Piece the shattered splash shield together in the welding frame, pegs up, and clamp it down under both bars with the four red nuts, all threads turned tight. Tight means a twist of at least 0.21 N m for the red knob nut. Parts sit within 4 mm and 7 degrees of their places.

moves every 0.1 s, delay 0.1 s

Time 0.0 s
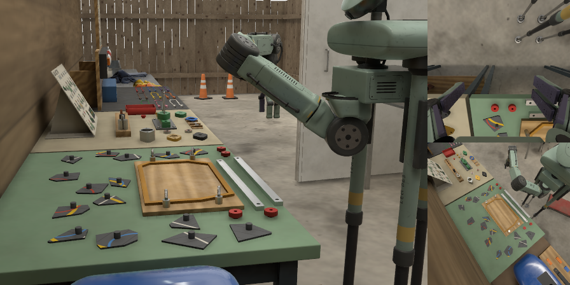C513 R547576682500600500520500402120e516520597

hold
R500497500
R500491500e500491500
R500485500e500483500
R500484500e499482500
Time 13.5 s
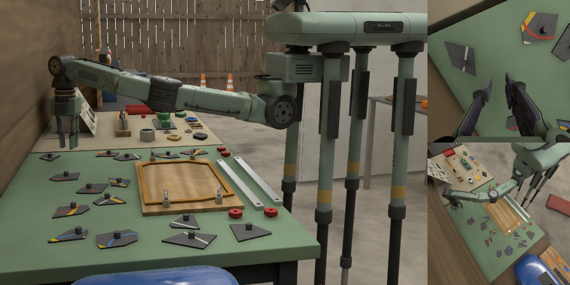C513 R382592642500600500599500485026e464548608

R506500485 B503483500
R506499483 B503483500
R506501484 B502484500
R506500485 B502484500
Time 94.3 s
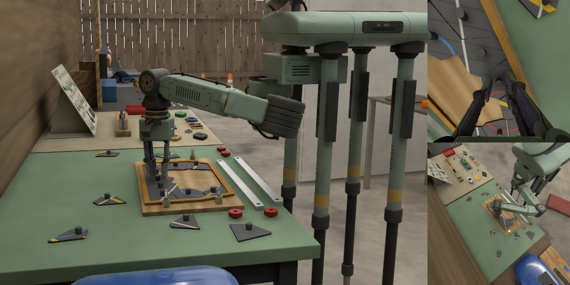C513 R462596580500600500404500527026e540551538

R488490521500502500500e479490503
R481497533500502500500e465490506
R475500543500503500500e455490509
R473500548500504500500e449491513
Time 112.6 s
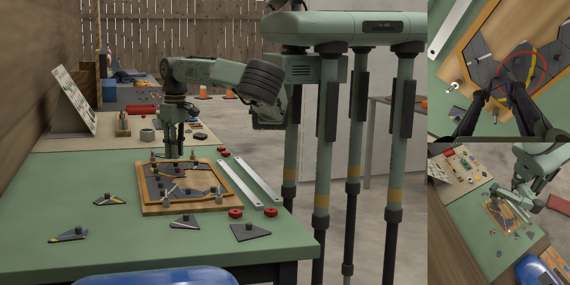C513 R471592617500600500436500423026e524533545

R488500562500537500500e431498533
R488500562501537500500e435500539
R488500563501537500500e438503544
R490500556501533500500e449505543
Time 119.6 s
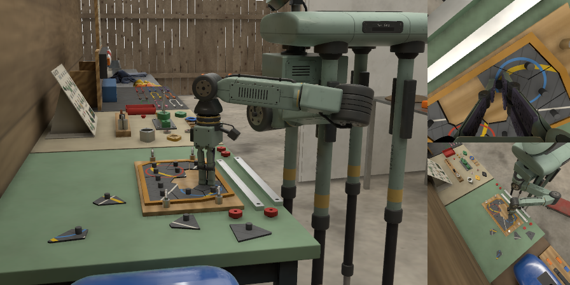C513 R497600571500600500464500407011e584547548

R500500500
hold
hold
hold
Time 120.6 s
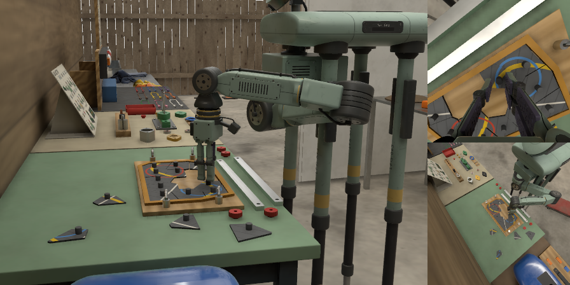C513 R497594571500600500465500406025e584545549

R484480480500483500500e488481500
R474491469500472500500e480482497
R465498459500463500500e473483494
R461500453500457500500e467482494
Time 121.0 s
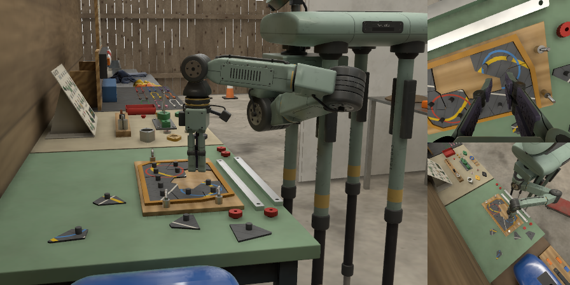C513 R488587560500600500497500400025e578537549

R460500451500456500500e464489492
R458500449499454501500e460503488
R458501450499454501500
R459501450499454500500
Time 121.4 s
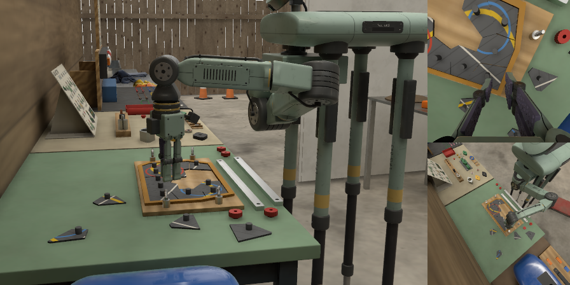C513 R470587539500600501559501420025e562533545

R458500450498454500500
R458501451498455501500e451498499
R459501450498455501500e448499502
R459500450498455500500
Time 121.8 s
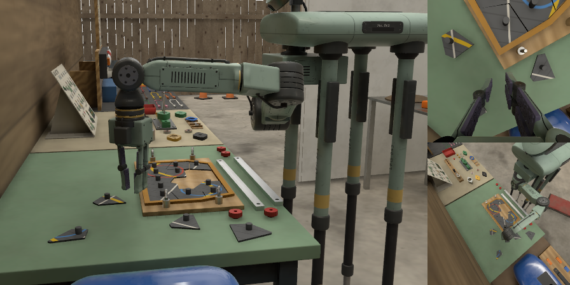C513 R452587517500600501597500476025e541534542

R464501457499461500500
R468502462499465501500
R473503467498470501500
R477505473498475500500
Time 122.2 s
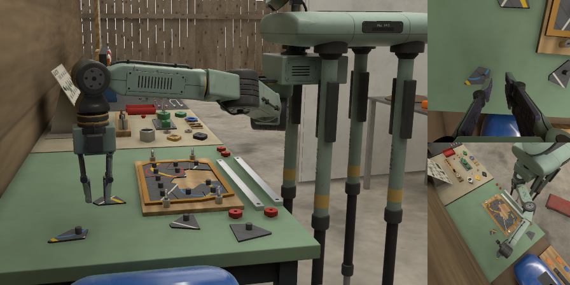C513 R437586499500600502595499532025e515538546

R483509480498482500500
R492513490498491500500
R498512496
hold
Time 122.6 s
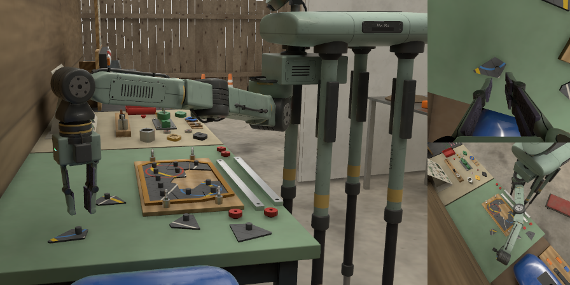C513 R432590492500600501585500552025e497544552

hold
R499500500
hold
R499503501
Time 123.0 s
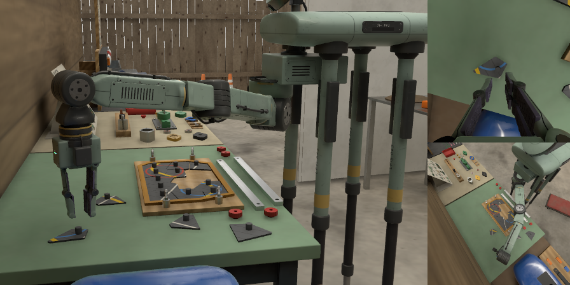C513 R431591492500600500585500552025e498544552

R497510505
R496516508
R495519509e509503494
R496519507e506504495
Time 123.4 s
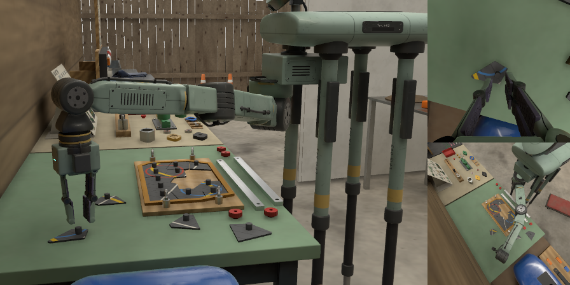C513 R430596495500600500586500552025e501546550

R498517504e503505496
R499513501
hold
R500501499500499500500
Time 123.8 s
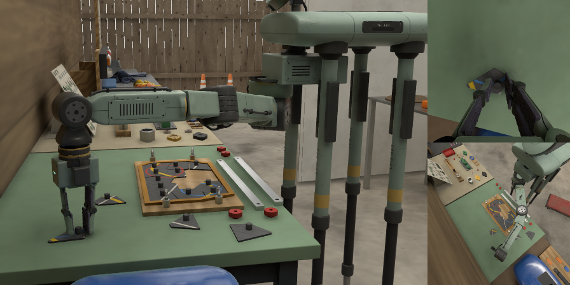C513 R429603496500600500586500552025e503547548

hold
hold
R500501500500500500490
R500501500500500500490
R500501500500500500490
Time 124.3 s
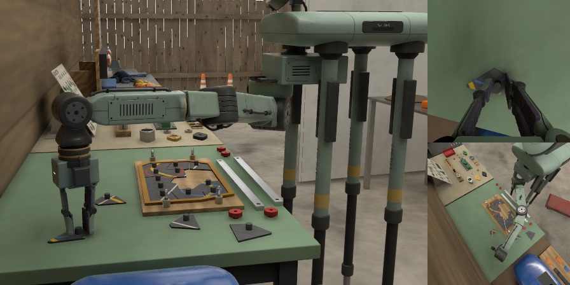C513 R429603496500600500585500553025e503548548

R500500500500500500478
R501500500
hold
R500500500
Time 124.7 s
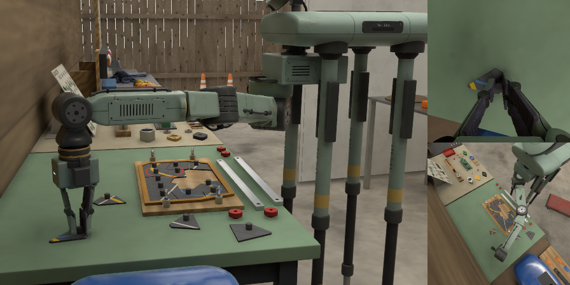C513 R429603496500600500585500553013e503548548

hold
hold
hold
R500496500
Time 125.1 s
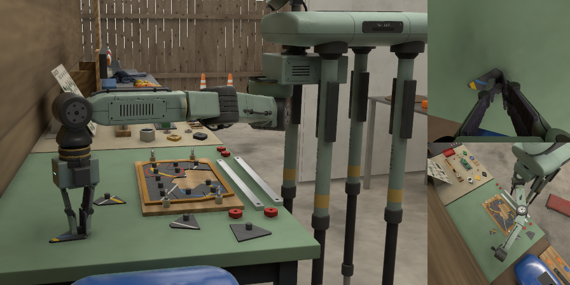C513 R429603496500600500585500553012e503548548

R500487500
R501477501500502500500
R504467505500507500500
R508465512500515500500
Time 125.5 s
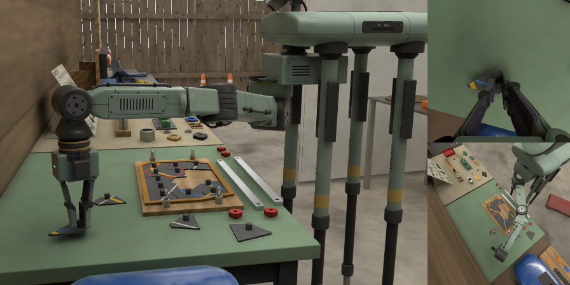C513 R429598496500600500586500552012e502545549

R516472522500525500500e532476491
R521483529501534499500e541480490
R524492533501540499500e545487490
R525498535501542500500e543491491
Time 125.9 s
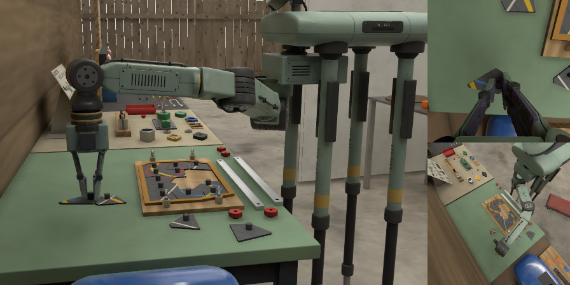C513 R436585505500600499598500518012e515536546

R526500536502543500500e540495493
R525501536502543499500e536499495
R525501536501545499500e534501496
R526501536501545499500e532502497
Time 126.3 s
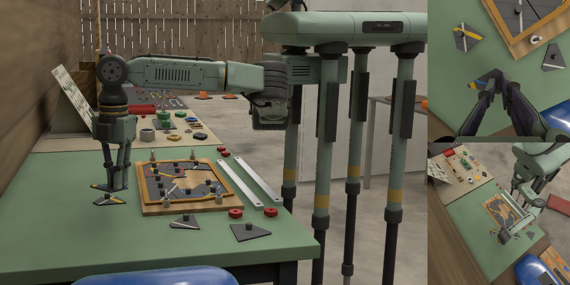C513 R447585520499600499589500455012e534533543

R526501537501544499500e530504498
R525501537502544499500e526507498
R525500535502543499500e525508499
R525500535501543499500e524509499
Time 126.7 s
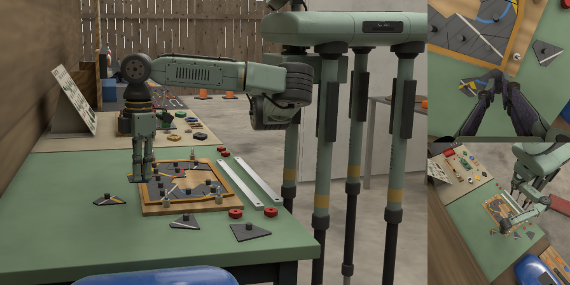C513 R458585536500600499542499409012e548534542

R526501537501544499500e522511499
R525501536501544499500e520512499
R525500536501544499500e518513499
R525500536501543499500e516516498
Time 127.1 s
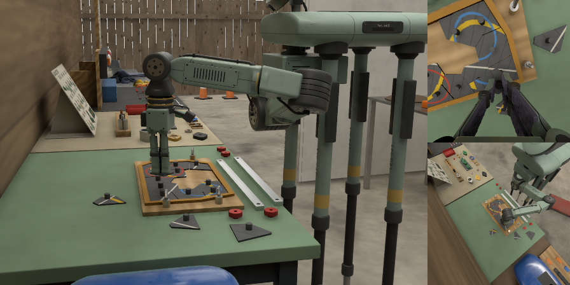C513 R469585552500600499478499402012e558538542

R523500533501540499500e516503502
R520504528501535499500e516497504
R514513520501524500500e511503502
R507520511502513500500e507513498
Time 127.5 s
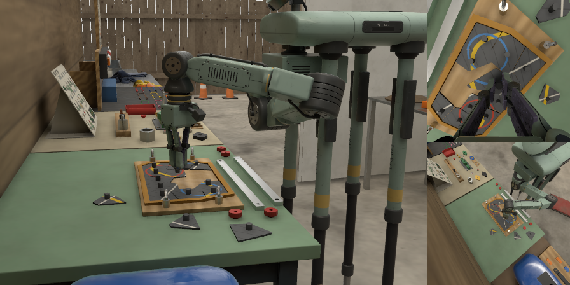C513 R479585566500600498427499432012e565540543

R502521504501505500500e502512498
R500517501
R500508501
R500502500500500500500
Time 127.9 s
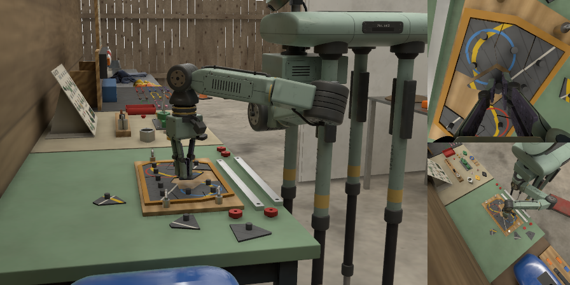C513 R481594569500600500419500441012e567545542

hold
hold
R500503499
R501506499
R501508499
